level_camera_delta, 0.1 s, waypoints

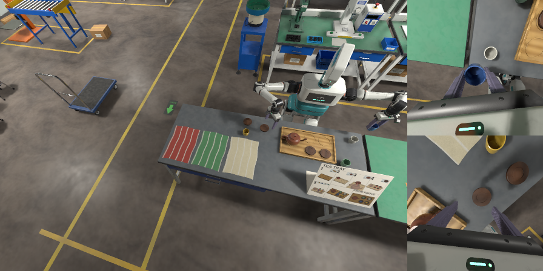R 477 1363 923, 0 100 0, -31 0 95, 104. L 1239 1306 804, 0 100 0, -100 0 -2, 56. Base. Camera 2284, -7 85 52, 100 8 0

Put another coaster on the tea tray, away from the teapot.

R483519513500499500500 L499500500500499500484 B500500500
